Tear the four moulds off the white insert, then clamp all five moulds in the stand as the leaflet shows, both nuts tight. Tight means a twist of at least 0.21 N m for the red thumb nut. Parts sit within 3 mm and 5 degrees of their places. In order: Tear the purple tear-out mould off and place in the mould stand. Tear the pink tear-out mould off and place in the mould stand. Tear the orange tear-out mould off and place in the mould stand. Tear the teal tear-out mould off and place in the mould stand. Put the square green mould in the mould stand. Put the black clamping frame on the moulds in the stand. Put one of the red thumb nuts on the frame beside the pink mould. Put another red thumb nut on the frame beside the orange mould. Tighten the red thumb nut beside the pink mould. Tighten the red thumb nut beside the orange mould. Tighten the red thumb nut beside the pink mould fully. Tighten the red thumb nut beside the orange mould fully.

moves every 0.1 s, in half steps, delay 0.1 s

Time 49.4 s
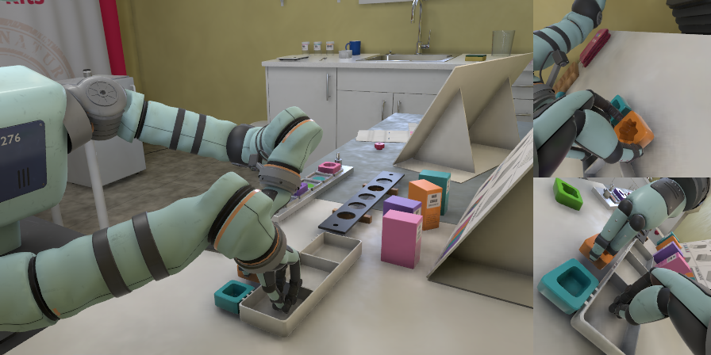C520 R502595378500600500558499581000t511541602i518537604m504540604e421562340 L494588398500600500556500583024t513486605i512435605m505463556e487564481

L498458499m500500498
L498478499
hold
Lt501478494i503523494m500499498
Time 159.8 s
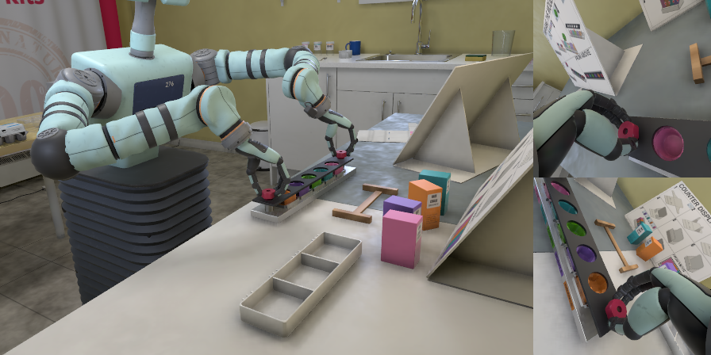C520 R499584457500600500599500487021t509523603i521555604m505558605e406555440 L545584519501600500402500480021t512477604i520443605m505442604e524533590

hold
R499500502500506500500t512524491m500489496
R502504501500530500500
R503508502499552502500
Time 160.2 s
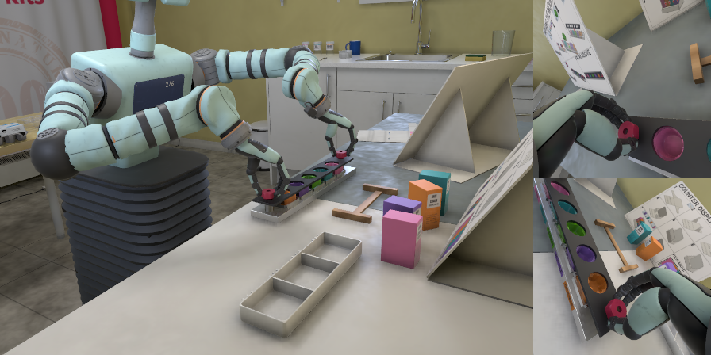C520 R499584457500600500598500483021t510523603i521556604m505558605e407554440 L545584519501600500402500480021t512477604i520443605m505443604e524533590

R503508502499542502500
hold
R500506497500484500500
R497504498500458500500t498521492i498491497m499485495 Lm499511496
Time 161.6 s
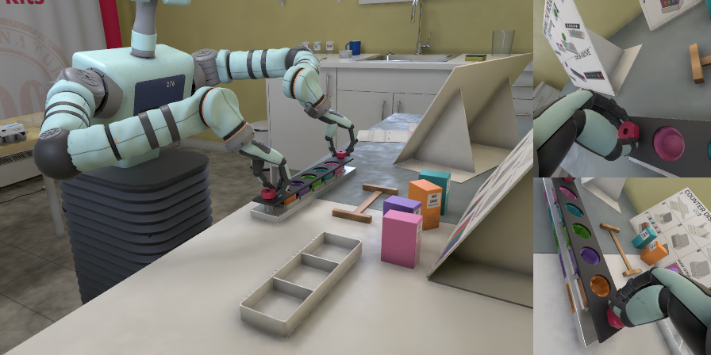C520 R500585458500600501600500493000t525541599i519549604m505553605e407555440 L545584519500600499402500480021t513477604i520444605m504443604e524533590

R493496495t490480506i501507501m500503500
Rt487477506i500505501
R492498494t485474505
Rt484471505
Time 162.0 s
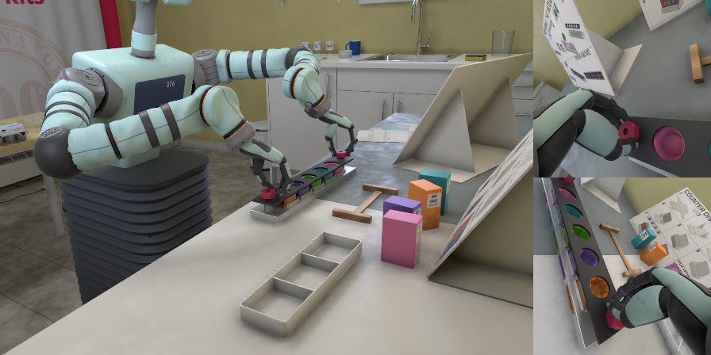C520 R500584459500600501600500493006t524538600i520556605m505556605e407554440 L545584519500600499402500480021t513477604i520444605m504443604e524533590

Rt482470504
Rt481469504
Rt480474501
Rt492497500
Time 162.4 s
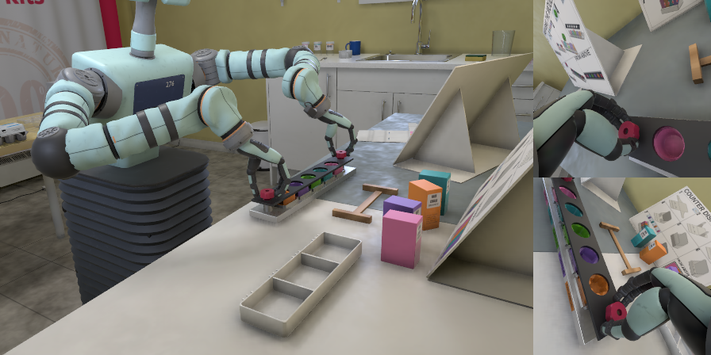C520 R499584457500600501600500492036t507508605i520556606m505556605e406554440 L545584519501600500402501480021t512477604i520444605m504443604e524533590

R504496508t504512500
R511496513t508516500
R514496515t508513500
R516494519t505510499
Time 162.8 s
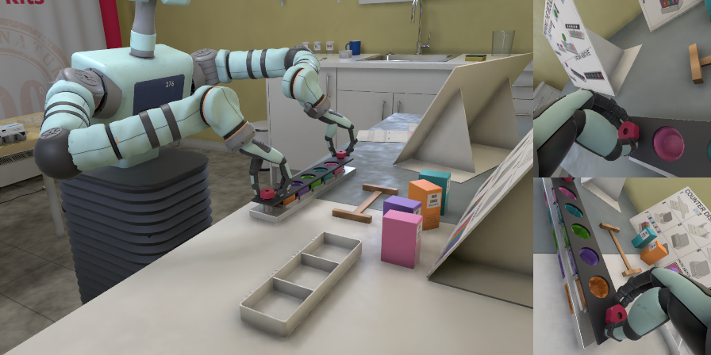C520 R501584459499600500600501493030t508513605i520556606m505556605e408555440 L545584519501600500402501480021t512477604i520444605m504443604e524533590

R518494520t506513499
R517496517t505515498
R510496510t503513498
Rt500506499
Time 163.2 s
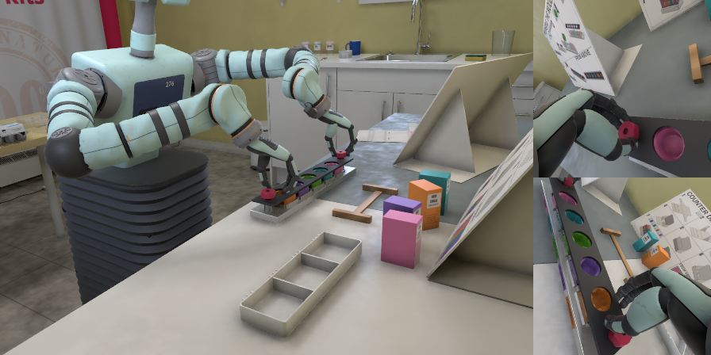C520 R504584462499600500600501493018t514526604i520556606m505556605e412555442 L545584519500600500402500480021t512477604i520444605m504443604e524533590

Rt499498500
Rt498496501
Lm501511497
R500498503
Rt499499500
R503498502t500499500
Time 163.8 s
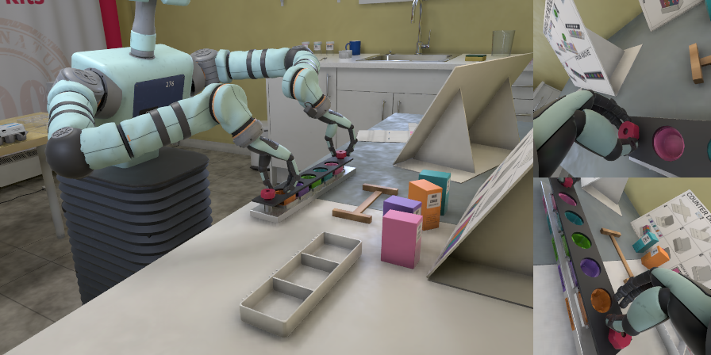C520 R504584462500600500600500493020t513524605i520556606m505556605e412555442 L545584519501600500402500480021t513477604i520444605m505443605e524533590

hold
hold
hold
R491478496500502500500t500495500i500505500m500505501
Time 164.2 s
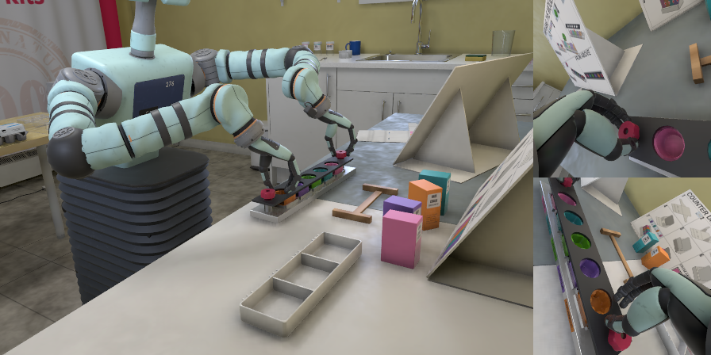C520 R504584462500600500600500493020t513523605i520556606m505556605e412555442 L545584519501600500402501480021t513477604i520444605m505443605e524533590

R483462490500504500500t500493500i500506500m500506501
R476476483498506499500
R472500477500506500500m500503500
R482516484500504500500
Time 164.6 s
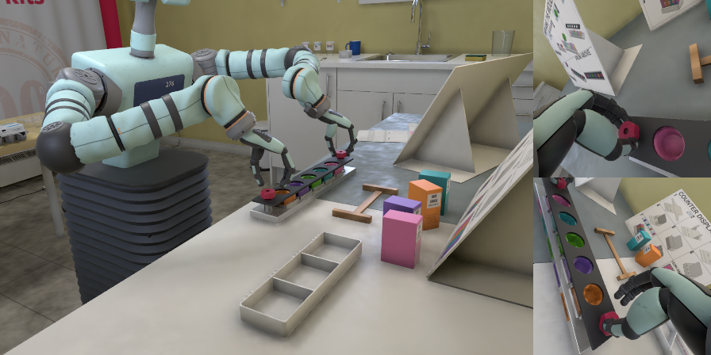C520 R499580458500600500599500489032t513517605i520562606m505562606e407552439 L545584519501600500402501480021t513477604i520444605m506443605e524533590

R493522495
R499514502
hold
R500498503
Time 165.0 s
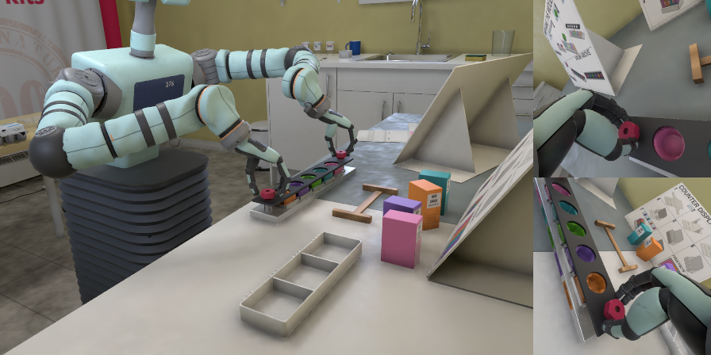C520 R499584457500600500599500488033t513516605i520562606m505562606e406554439 L545584519501600500402501480021t513477604i520444605m506443605e524533590

hold
Rt500504500i500496500m500497500
R500496503t500506500i500494500m500491500
hold
Rt500505500i500494500
Rt500502500i500498500m500498499
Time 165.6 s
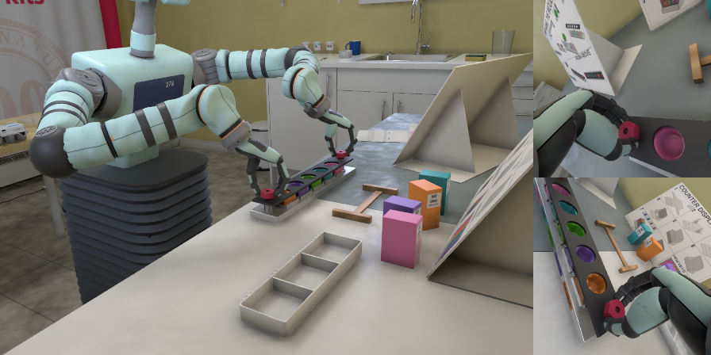C520 R499584457500600500599500488024t513520605i520557606m505557606e406554440 L545584519501600500402501480021t513477604i520444605m506443605e524533590

R500500503t501512497i499494498m500494497
R500504503t502523493i499490497m500489495
R499506502t503529488i498487495m500486493
R499508502m500486494
Rt502528489i498487496m499485494
